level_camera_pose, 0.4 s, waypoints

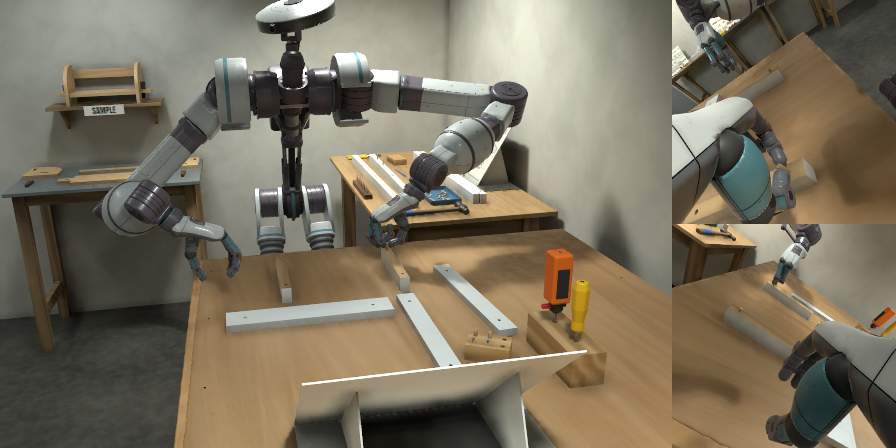R -327 622 1530, 14 99 2, 98 -14 16, 50, tips 22 22 153, 30 93 155, 6 93 154. L 128 653 1742, -1 100 -3, 96 1 28, 0, tips 24 -44 133, 28 -69 135, 9 -56 78. Base. Camera 1496, -1 31 95, 100 3 0
R418655632514599502598486516050t500500500i500500500m500500500 L532663685499600497596501528000t500500500i500500500m500500500 B500500500

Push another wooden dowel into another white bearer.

R418655632514599502598486516049i500499500 L532660685500600498596501528003t500504500i499495500m500501501
